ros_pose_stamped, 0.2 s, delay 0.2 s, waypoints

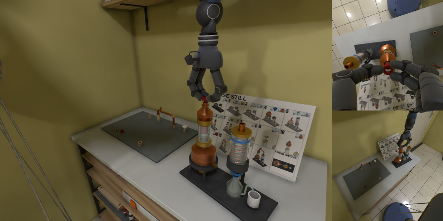R 614 -470 332, 0 1 -100, 34 94 1, 13, tips 0 -20 158, 15 15 160, -15 16 160. Base. Camera 102 -747 535, 68 62 -38, 65 -75 -5
pose: {position: {x: 0.6143, y: -0.4697, z: 0.3316}, orientation: {x: -0.174, y: -0.985, z: -0.004, w: 0.000}}
gripper: {position: 0.0132}
thumb: {thumb_x: 0.0000, thumb_y: -0.0205, thumb_z: 0.1579}
index: {index_x: 0.0152, index_y: 0.0149, index_z: 0.1599}
middle: {middle_x: -0.0152, middle_y: 0.0156, middle_z: 0.1596}
base: {forward: 0.0000, left: 0.0000, turn_left: 0.000}

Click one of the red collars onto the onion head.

pose: {position: {x: 0.6141, y: -0.4693, z: 0.3259}, orientation: {x: -0.178, y: -0.984, z: -0.005, w: -0.003}}
gripper: {position: 0.0000}
thumb: {thumb_x: 0.0000, thumb_y: -0.0181, thumb_z: 0.1570}
index: {index_x: 0.0152, index_y: 0.0131, index_z: 0.1593}
middle: {middle_x: -0.0152, middle_y: 0.0145, middle_z: 0.1592}
base: {forward: 0.0007, left: -0.0008, turn_left: 0.000}
